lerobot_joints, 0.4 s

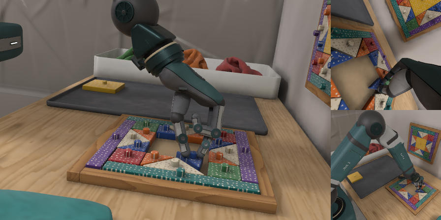R joints 16 38 114 -12 -29, 603 -157 826, 4 -31 -95, 99 12 0, 2, tips 16 33 125, 16 57 126, 6 44 69. Torso joints 591. Base. Camera 586 -661 1033, -7 96 -28, 99 10 9
{"j1.pos": 15.8, "j2.pos": 37.6, "j3.pos": 113.6, "j4.pos": -11.9, "j5.pos": -28.8, "grip.pos": 3, "thumb_x.pos": 16.3, "thumb_y.pos": 32.8, "thumb_z.pos": 124.8, "index_x.pos": 15.9, "index_y.pos": 56.6, "index_z.pos": 125.8, "middle_x.pos": 6.2, "middle_y.pos": 43.8, "middle_z.pos": 68.7, "t1.pos": 590.9, "forward.pos": 0.0, "left.pos": 0.0, "turn_left.pos": 0.0}

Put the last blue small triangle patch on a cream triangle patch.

{"j1.pos": 16.7, "j2.pos": 38.5, "j3.pos": 113.8, "j4.pos": -16.0, "j5.pos": -38.0, "grip.pos": 0, "thumb_x.pos": 15.3, "thumb_y.pos": 37.8, "thumb_z.pos": 122.8, "index_x.pos": 16.2, "index_y.pos": 52.4, "index_z.pos": 124.8, "middle_x.pos": 6.2, "middle_y.pos": 43.7, "middle_z.pos": 68.8, "t1.pos": 590.8, "forward.pos": 0.2, "left.pos": 0.0, "turn_left.pos": 0.0}
